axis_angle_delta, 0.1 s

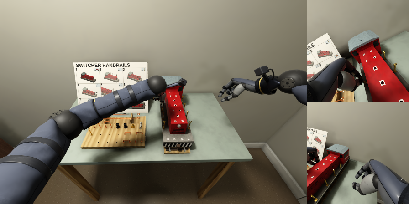R 579 -321 1013, 8 50 -86, 100 0 9, 4, tips 15 32 125, 16 60 125, 6 43 74, -10 40 66, -21 39 59. L 634 -56 932, 5 -17 -98, -99 -12 -3, 0, tips 16 -39 124, 17 -51 125, 7 -44 67, -10 -42 59, -22 -40 54. Base. Camera 134 -2 1373, 76 -2 -65, -2 -100 0

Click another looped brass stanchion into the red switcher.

right position: 0.1 0.0 0.0; thumb: 0.0 0.0 -0.1; index: 0.0 0.0 0.0; middle: 0.0 0.0 -0.1; ring: 0.0 0.0 0.0; little: 0.0 0.0 0.0
left position: 0.0 0.0 0.3; rotation: 0.70 0.64 0.32 0.1; thumb: 0.0 -0.6 -0.2; index: 0.0 0.5 -0.2; middle: 0.0 0.0 0.0; ring: 0.0 0.1 0.1; little: 0.0 0.0 0.0
